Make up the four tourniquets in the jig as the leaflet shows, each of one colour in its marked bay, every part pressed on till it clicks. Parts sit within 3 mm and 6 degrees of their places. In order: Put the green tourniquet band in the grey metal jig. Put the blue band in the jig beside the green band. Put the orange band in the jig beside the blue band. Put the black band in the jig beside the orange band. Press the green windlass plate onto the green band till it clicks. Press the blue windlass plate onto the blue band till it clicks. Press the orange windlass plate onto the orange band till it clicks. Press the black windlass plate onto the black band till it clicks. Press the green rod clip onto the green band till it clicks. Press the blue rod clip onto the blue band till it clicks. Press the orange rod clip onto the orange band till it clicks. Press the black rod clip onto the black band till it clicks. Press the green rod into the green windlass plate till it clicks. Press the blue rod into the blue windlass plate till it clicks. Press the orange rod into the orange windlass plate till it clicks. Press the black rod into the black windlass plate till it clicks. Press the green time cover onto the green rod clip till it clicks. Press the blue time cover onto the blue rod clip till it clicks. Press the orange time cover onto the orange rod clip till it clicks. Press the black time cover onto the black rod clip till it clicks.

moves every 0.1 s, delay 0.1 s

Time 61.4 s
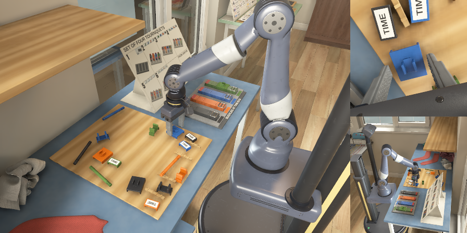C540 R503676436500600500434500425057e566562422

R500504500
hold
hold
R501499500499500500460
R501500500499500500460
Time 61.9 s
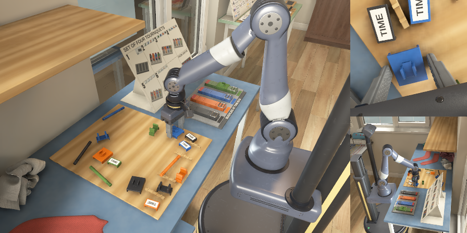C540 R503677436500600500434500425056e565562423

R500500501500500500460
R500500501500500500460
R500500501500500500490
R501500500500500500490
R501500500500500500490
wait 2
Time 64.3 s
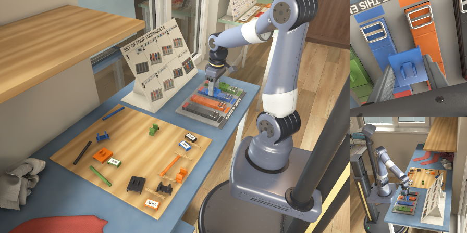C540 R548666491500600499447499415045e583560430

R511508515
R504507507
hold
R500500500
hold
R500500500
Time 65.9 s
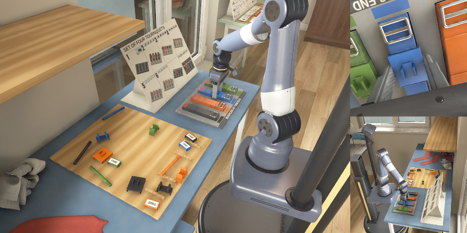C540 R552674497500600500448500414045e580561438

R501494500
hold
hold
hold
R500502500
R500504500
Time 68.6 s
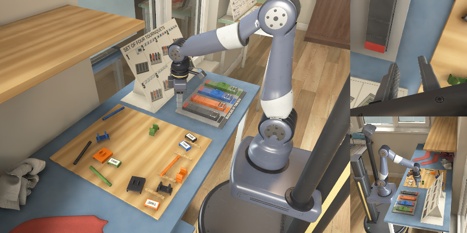C540 R505661459500600500506500400031e571561426

R454503461499478500500
R454502461500478500500
R454502461500479501500
R454502462499480501500
R454503463499480501500
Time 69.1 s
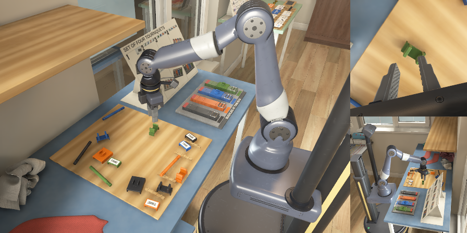C540 R477663436500600501548500412031e550568423

R454503462499481500500
R454502462500482500500
R455502462500483501500
R457502464499485501500
R462504468499488501500
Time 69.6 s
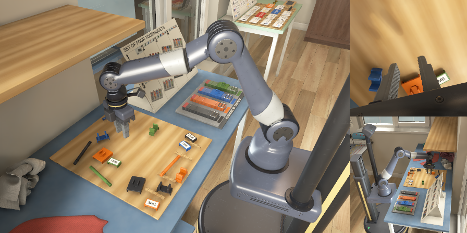C540 R451664415500600500575500434031e530582415

R470506474500491501500
R482509484500495501500
R491511493500498500500
R498507498
hold
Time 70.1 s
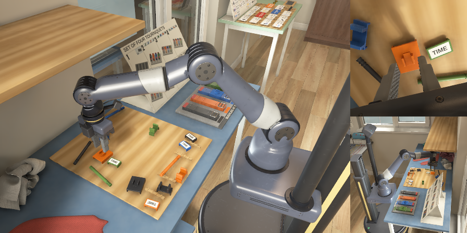C540 R439669406501600500582500443031e521591412

R501499501
hold
R501500501
R501506501499500501500
R501512501
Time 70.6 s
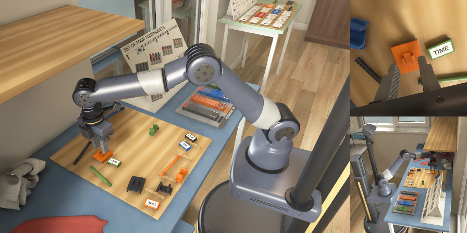C540 R439669406500600500582500443031e521591412

R501512501
R501509500
hold
R501500501
R501499501500500500469
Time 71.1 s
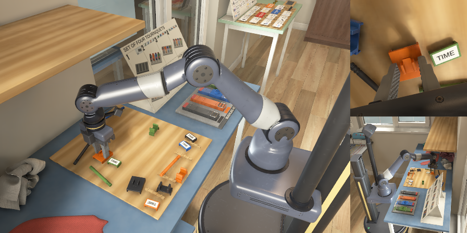C540 R439675406500600500582500443031e520592412

hold
hold
hold
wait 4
R502498501
hold
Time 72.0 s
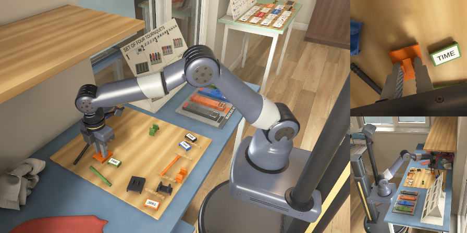C540 R439675406500600500582500443019e520592412

hold
R501499500
hold
R501498500
R502489501
R504480503500501500500
R514475510500504500500
R525476519500507500500
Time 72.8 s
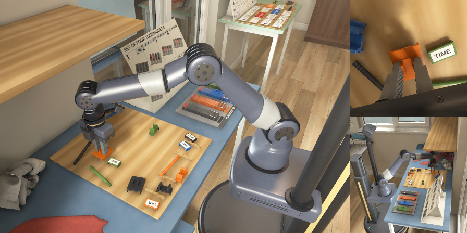C540 R439670406500600500582500443019e522590412

R537483529500512500500
R546494535500516500500
R550498537500519500500
R550498538500520500500
R549499538500522499500
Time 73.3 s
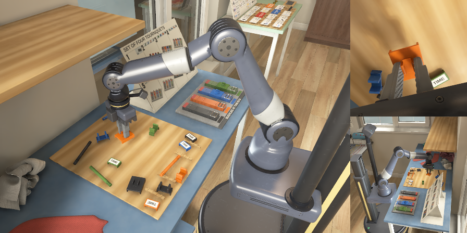C540 R463664423499600499562500422019e544571420

R549499538500523499500
R549498537501524499500
R550498537501524499500
R549499536500524500500
R550499537500525500500
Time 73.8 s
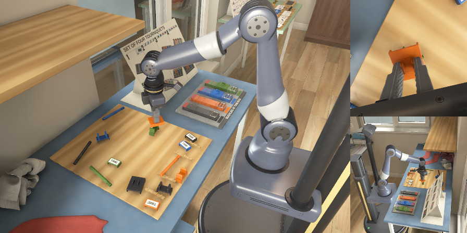C540 R487663441500600500527500404019e560564424

R549499538500525499500
R549499538500524499500
R549499538501523499500
R549498538501522499500
R548498538500520499500
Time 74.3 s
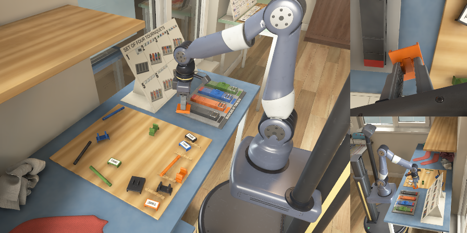C540 R517663463499600500477499403019e579559425

R547498537500518499500
R543500533501515499500
R536502527501512499500
R525505519501507499500
R513507511501503499500
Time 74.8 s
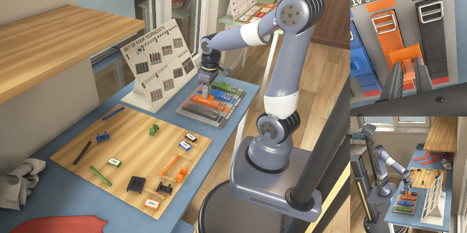C540 R539663478499600499451499413019e585559424

R505506505
R501502502500501500500
hold
hold
R500500500
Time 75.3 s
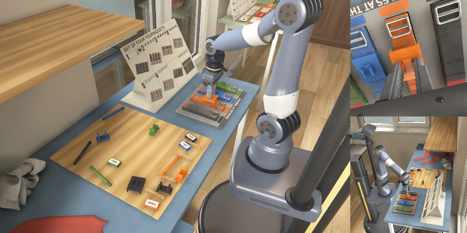C540 R542665481500600500448500414019e584559425

hold
hold
R499501500
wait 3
R500505500
R500510500500499500500
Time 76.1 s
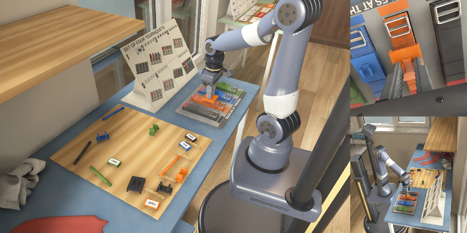C540 R542667481500600500448500414019e584559426

R500511500
R500509500
R500508501
R500508501
R500507500
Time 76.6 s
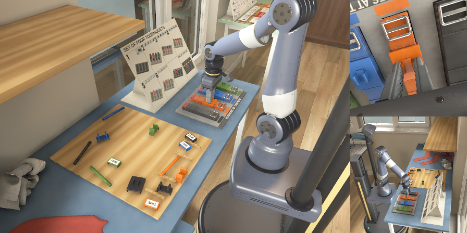C540 R542671481500600500449500414019e582559429

R500506500
R500502500
R500497500
R500496500
hold
hold
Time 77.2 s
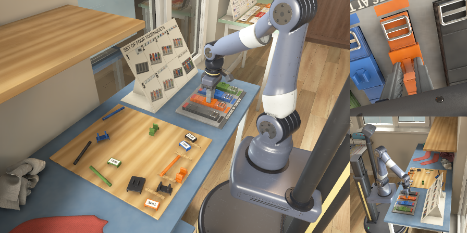C540 R542671481500600500449500414019e582559428

hold
R500501501
R500502500
R500502500
R501501500500500500515
R501500500499500500512
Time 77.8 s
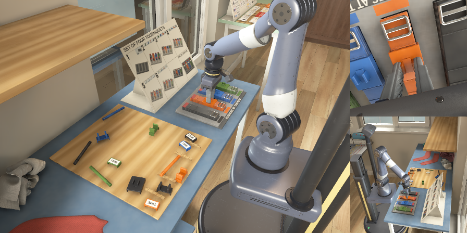C540 R542671481500600500449500414019e582560429

hold
hold
R500498500
R499490499
R497482496501499500500
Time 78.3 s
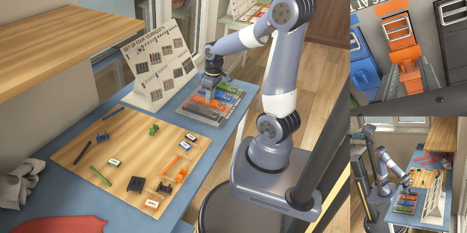C540 R542671481500600499449499414031e582559428

R491480484500495500500
R482483470500489500500
R474490459500484500500
R470498452500479500500
R468502449499476500500
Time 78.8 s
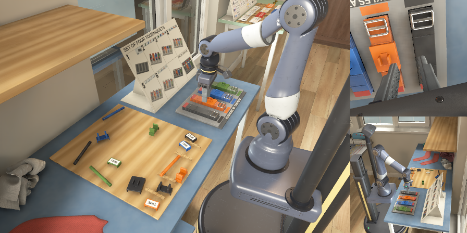C540 R534663470500600500462500407031e586558421

R468502448499474501500
R468502448499473501500
R468502448499471500500
R467502448499470500500
R468502448499470501500
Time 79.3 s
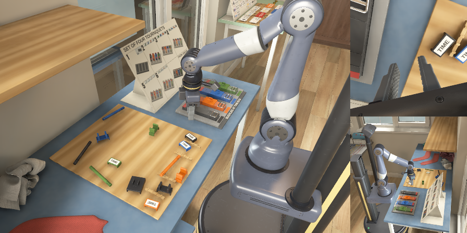C540 R514663439501600501517500401031e581559419

R468501449499469501500
R467501448499468500500
R467502448499469500500
R467502449499470500500
R467501449499471501500
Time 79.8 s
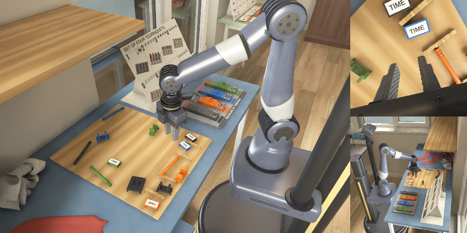C540 R496664411501600501568500427031e566562414

R466501449499472501500
R467501449499475500500
R469502450499477500500
R472503455499481501500
R477505463500486501500
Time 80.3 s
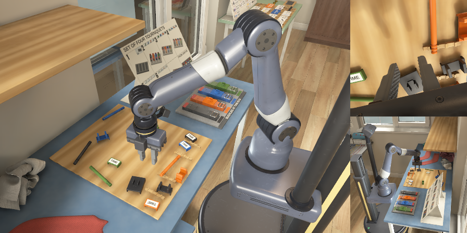C540 R479665386501600500593500463031e552568406

R485508475500491500500
R492510487499495500500
R497506496
hold
hold
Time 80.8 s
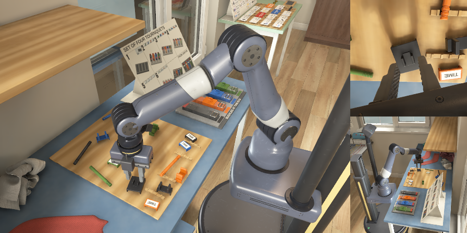C540 R471669374500600500598500478031e543573400

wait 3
R501499502
hold
R501499501
hold
hold
R501506500
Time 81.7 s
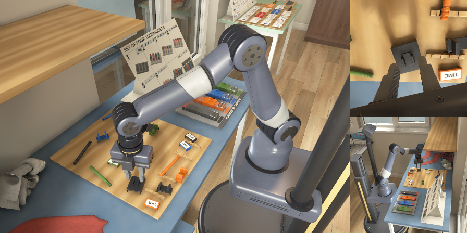C540 R471669374500600500598500478031e544573400

R500513500
R500514501
R501510501
R501505501
hold
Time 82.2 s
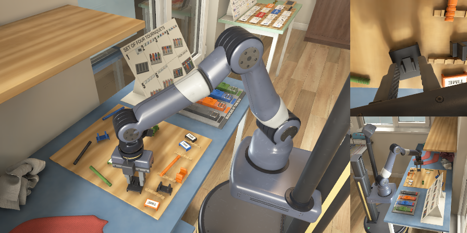C540 R471674374500600500598500478031e541575399

hold
R500499500500500500469
hold
hold
hold
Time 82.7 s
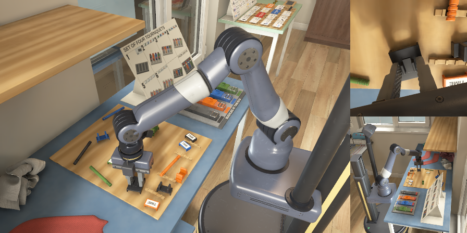C540 R471674374500600500598500478020e541575399

hold
hold
R502491502
R504482506500501500500
R511480517500506501500
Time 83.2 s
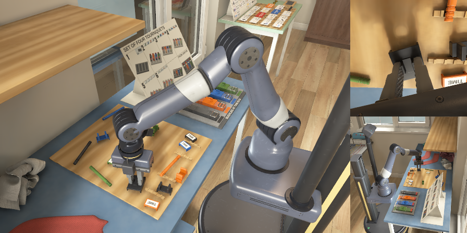C540 R472672375500600500598500478019e542574399

R519484529500513500500
R526489539500519500500
R530494547500524500500
R532496550500528500500
R532497550501530499500
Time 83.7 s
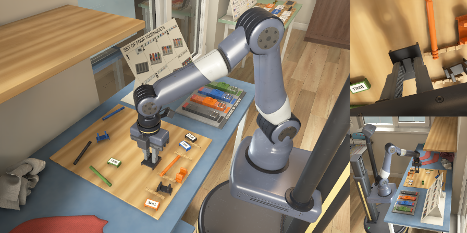C540 R486666396499600499582500443019e558564411

R532498550501532499500
R530498549500533500500
R530497548500533500500
R530497547501532499500
R530497547501532499500
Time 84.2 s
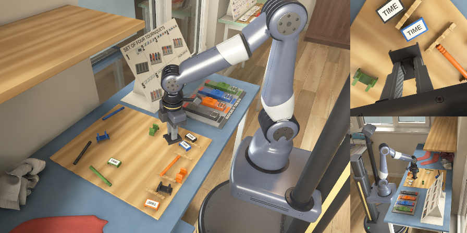C540 R503665423500600500533500406019e574560418

R530498547501533500500
R531497549501533500500
R531497550500532500500
R531497551500530499500
R530498549501526499500
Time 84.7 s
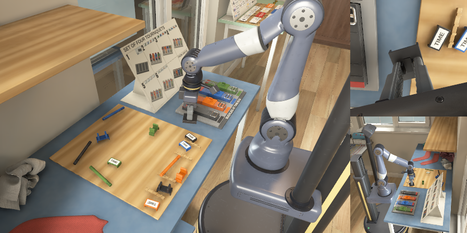C540 R519664446499600499478499402019e584559419

R527499543501521499500
R523501536501517500500
R516505525501510500500
R509507514501505499500
R503505506
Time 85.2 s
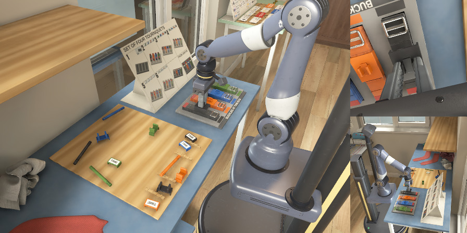C540 R532665464499600500449499414019e586558420

hold
R500500501
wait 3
R500500500
R499500500
hold
R500500500
